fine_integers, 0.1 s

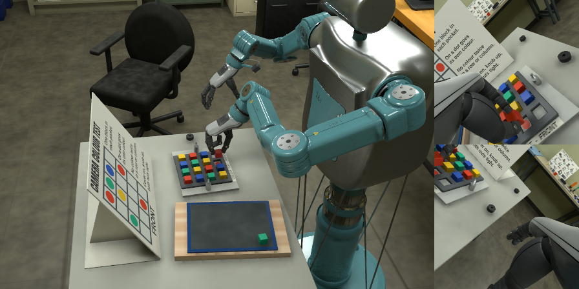R 353 -323 78, -11 0 -99, 99 0 -11, 96, tips 15 -12 123, 21 106 124, 4 106 125. L 448 -77 64, -1 0 -100, -100 8 1, 8, tips 15 -30 124, 16 -61 125, 7 -45 63. Base. Camera 838 1112 1024, -25 -76 -60, -95 30 2
35300,-32279,7762,-21637,-21658,1169,9600,1502,-1203,12307,2122,10565,12424,403,10634,12532,44777,-7704,6400,21218,-23098,-73,770,1538,-3004,12399,1579,-6067,12545,666,-4479,6317,0,0,0

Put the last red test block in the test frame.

35274,-32253,7743,-21634,-21656,1162,9600,1500,-1198,12309,2123,10560,12426,403,10630,12534,44770,-7717,6011,21188,-23101,-41,0,1624,-4362,12018,1769,-4819,12128,664,-4485,6312,-2,19,-2
